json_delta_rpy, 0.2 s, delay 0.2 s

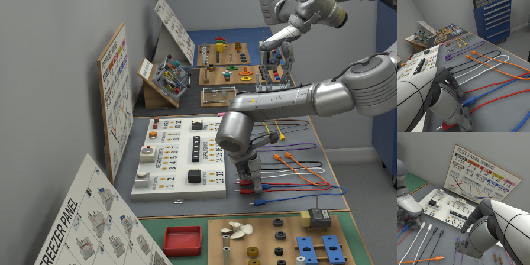R 505 68 237, 1 17 -99, 99 -10 0, 10, tips 15 32 134, 17 68 136, 7 47 80, -11 43 72. L 571 269 6, -26 -2 -97, -6 100 0, 13, tips 16 -30 122, 18 -71 124, 7 -47 80, -11 -43 71. Base. Camera 664 1831 734, 3 -94 -34, -100 -2 -5

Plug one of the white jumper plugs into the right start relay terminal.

{"right": {"middle": {"middle_x": -1.0, "middle_y": 0.2, "middle_z": 0.1}}, "left": {"position": {"x": -0.3, "y": -0.4, "z": 17.9}, "grip": 0.13, "thumb": {"thumb_x": -0.3, "thumb_y": -1.5, "thumb_z": -0.2}}}
